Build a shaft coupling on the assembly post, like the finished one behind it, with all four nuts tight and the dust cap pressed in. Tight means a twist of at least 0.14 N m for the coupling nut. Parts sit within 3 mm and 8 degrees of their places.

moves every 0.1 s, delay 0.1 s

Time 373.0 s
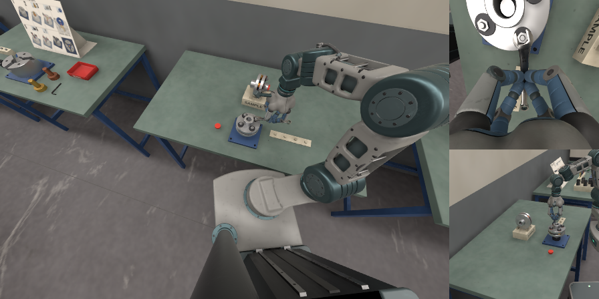C565 R555639352500600500583500556007t500487657i514500657m500513658r488500658e574543289

R497500489499518500500
R496500489500518500500
R496500490500518500500
R495499490499518500500
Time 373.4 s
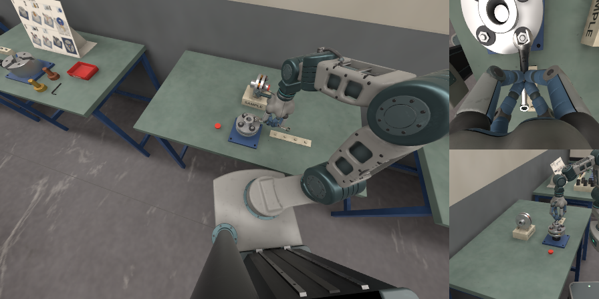C565 R553639348500600501595500532007t500487657i514500657m500513658r488500658e575543285

R494499490499518500500
R494500491499518500500
R493500491499518500500e498501492
R492500491500519500500
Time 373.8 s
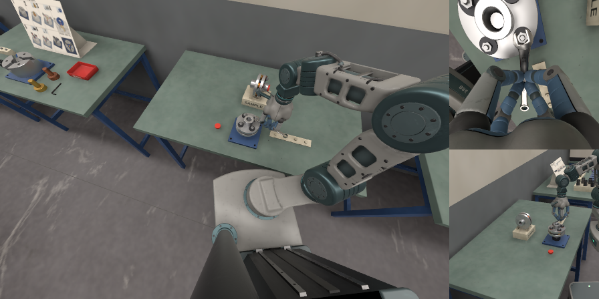C565 R551639344500600500599500510007t500487657i514500657m500513658r488500658e575543284

R492500492500519500500
R492500493499518501500
R491500493499518501500
R490500494500519500500
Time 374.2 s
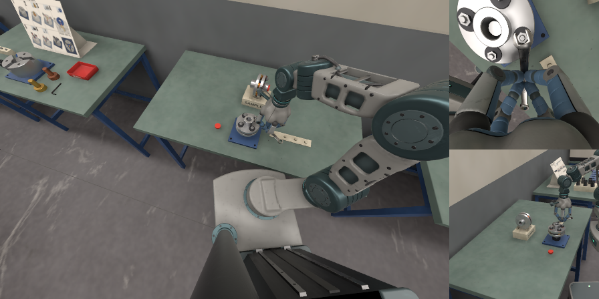C565 R547639340500600500598500481007t500487657i514500657m500513658r488500658e574543281

R490500494500518500500
R492500496499514501500
R495499498499510501500
R497499499
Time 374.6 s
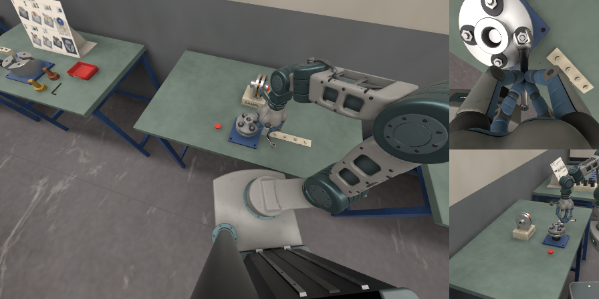C565 R544639339500600500592500460007t500487657i514500657m500513658r488500658e574543281

hold
hold
R504500501500494500500
R507500503500489500500
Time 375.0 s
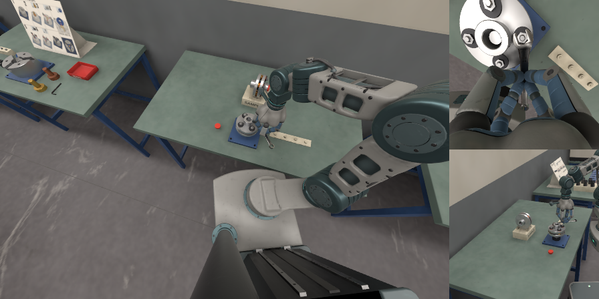C565 R544639338500600500591500459007t500487657i514500657m500513658r488500658e574543281

R506500502500491500500
hold
R502500498
R503500496
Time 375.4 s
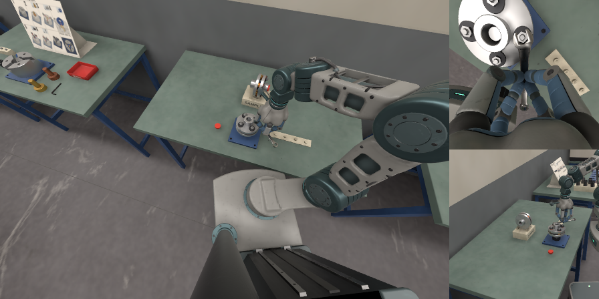C565 R546639339500600500595500469007t500487657i514500657m500513658r488500658e574543281

R505500494
R506500494
hold
R501499499
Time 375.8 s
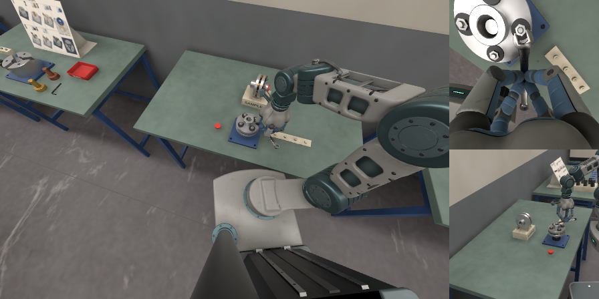C565 R547639337500600500595500468007t500487657i514500657m500513658r488500658e575543278

hold
hold
R500494500
R500489500500498500500
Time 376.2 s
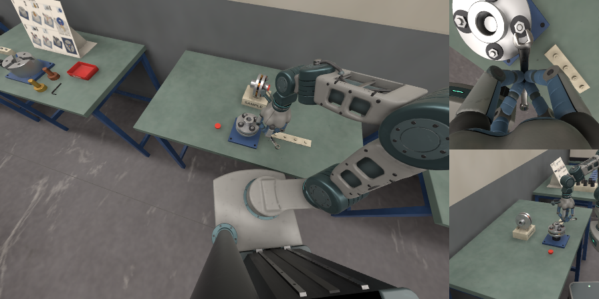C565 R548639337500600500595500468007t500487657i514500657m500513658r488500658e575542278

R501487500500490500500
R502488500500482500500
R505489501500475500500
R508490501500471500500
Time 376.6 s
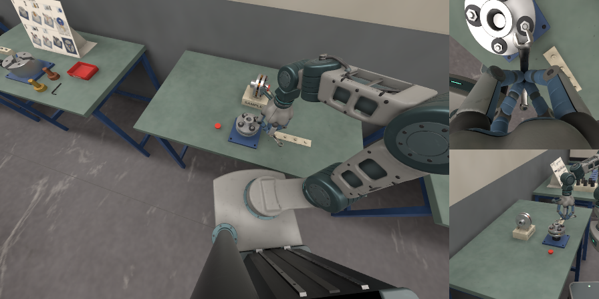C565 R548634337500600500598500482007t500487657i514500657m500513658r488500658e576542276

R509498501500470500500
R507507500500470500500
R504511500500473500500
R502511500500478500500
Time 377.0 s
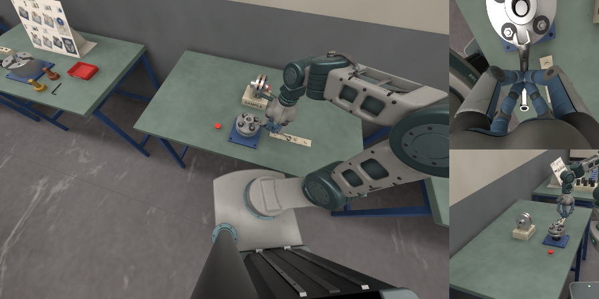C565 R552634337500600500596500530007t500487657i514500657m500513658r488500658e578542275

R500506500500487500500
hold
hold
R500500500
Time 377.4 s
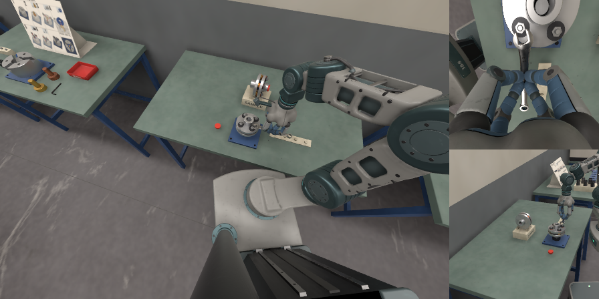C565 R552636337500600500590500545007t500487657i514500657m500513658r488500658e577542276

R501501500500500500500
R502503500
R503505501500499500500
R501506501
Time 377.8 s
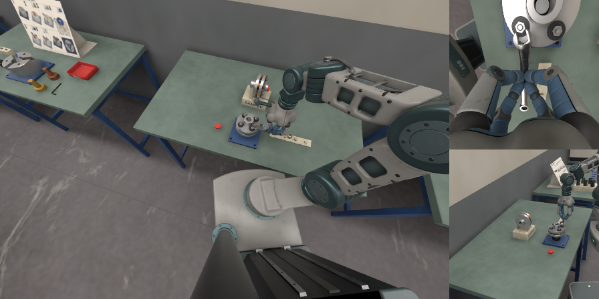C565 R552637337500600500590500545007t500487657i514500657m500513658r488500658e577542276

R499505500
R496503500
R494501500
hold
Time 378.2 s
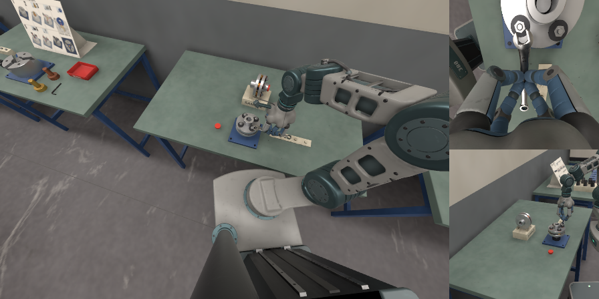C565 R552639337500600500589500545007t500487657i514500657m500513658r488500658e577542278

hold
hold
R496499500
R493499500
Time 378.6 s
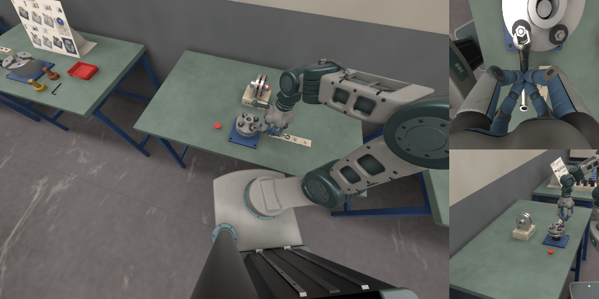C565 R551639337500600500589500545007t500487657i514500657m500513658r488500658e577542278

R494500499500502500500
R497500497500504500500
R497500494500510500500
R496500491500516500500
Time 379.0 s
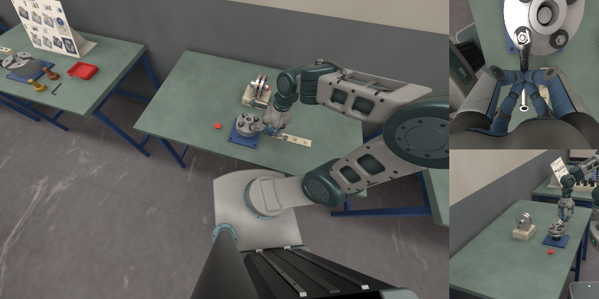C565 R548639337500600500591500541007t500487657i514500657m500513658r488500658e577542278

R495500489500518500500
R494500490500519500500e498500492
R493500490499519500500
R493499490499519500500
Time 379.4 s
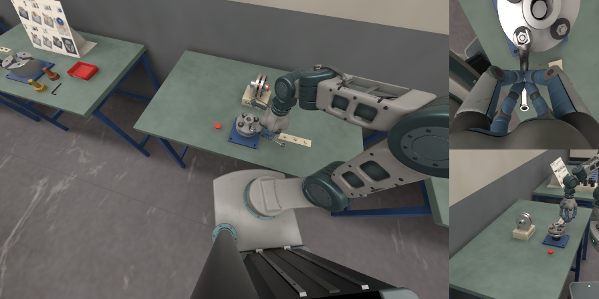C565 R546639332500600500599500515007t500487657i514500657m500513658r488500658e577542275

R492500491499519500500
R492500491500519500500
R491500492500519501500
R490500493499519501500e502500501
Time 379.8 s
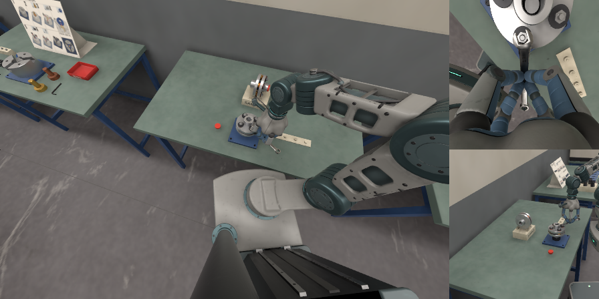C565 R542639328500600500599500484007t500487657i514500657m500513658r488500658e577542273

R490499494499519500500
R489499494499520500500
R489500495500520500500
R489500496500520501500
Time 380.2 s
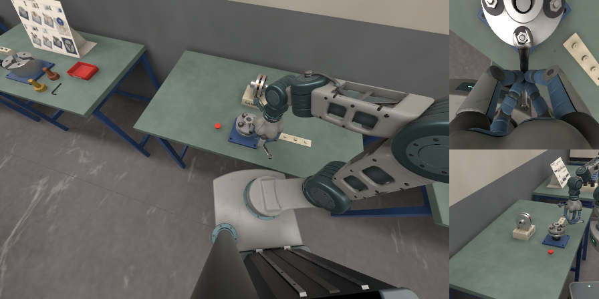C565 R539639326500600500592500461007t500487657i514500657m500513658r488500658e577542274

R488499497500520501500
R488499497500520501500
R491500498499515500500
R494500499500510500500
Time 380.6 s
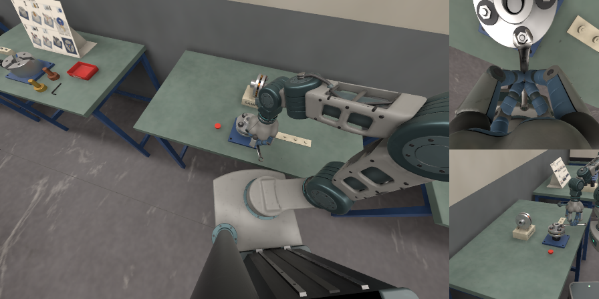C565 R534639325500600500577500437007t500487657i514500657m500513658r488500658e575542275

R497500500500506501500
hold
hold
R504500501500495500500
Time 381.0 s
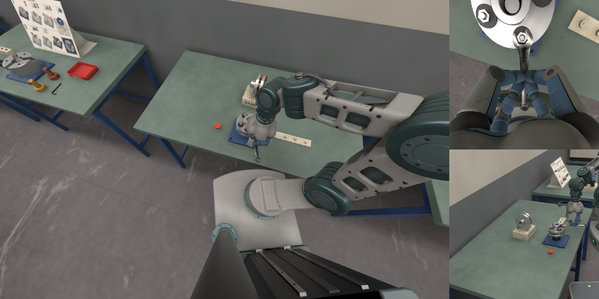C565 R533639324500600500575500434007t500487657i514500657m500513658r488500658e575542275

R508500501500488500500
R508500502500489500500
R507500502500492500500
R507500503500494500500
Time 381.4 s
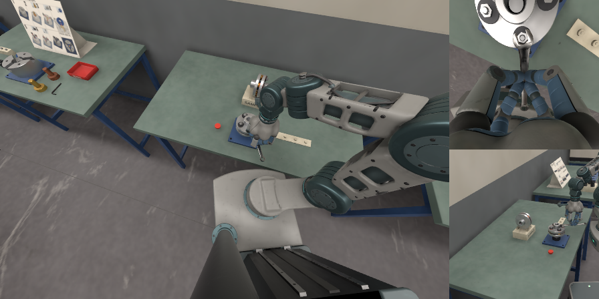C565 R535639325500600500583500445007t500487657i514500657m500513658r488500658e576542274

R507500503500495500500
R504500502500497500500
hold
R502499498
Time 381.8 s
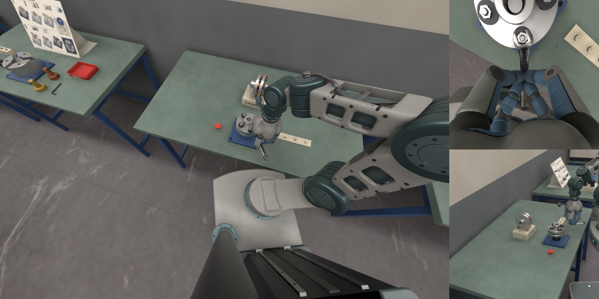C565 R538639326500600500587500451007t500487657i514500657m500513658r488500658e577542274

R503499495
R504500493
R504500493
R503500496
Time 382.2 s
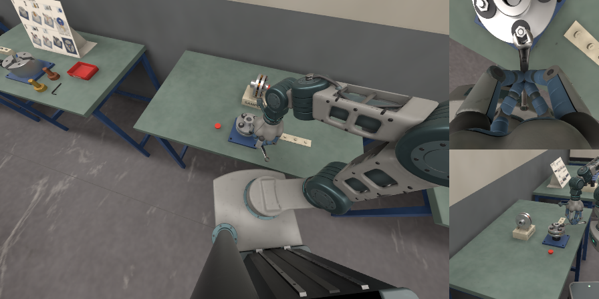C565 R539639323500600500587500450007t500487657i514500657m500513658r488500658e578542271

hold
hold
hold
R500494500
R502488501500499500500
